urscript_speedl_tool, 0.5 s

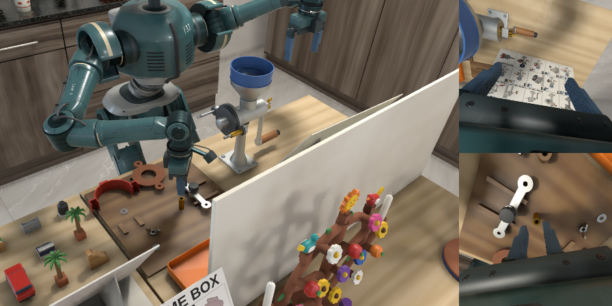R -76 808 860, 4 100 0, -8 1 -100, 26. L 259 533 1193, 0 100 0, 77 0 64, 110. Base. Camera 1682, 4 62 78, 100 -7 0

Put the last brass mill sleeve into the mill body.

speedl(in_tool([-0.004, 0.001, 0.038, 0.00, -0.04, 0.03]), a=5) # right
rq_move(194) # right
speedl(in_tool([0.000, 0.000, 0.000, 0.00, 0.00, 0.00]), a=5) # left
rq_move(0) # left
set_base([0.000, 0.000, 0.000])
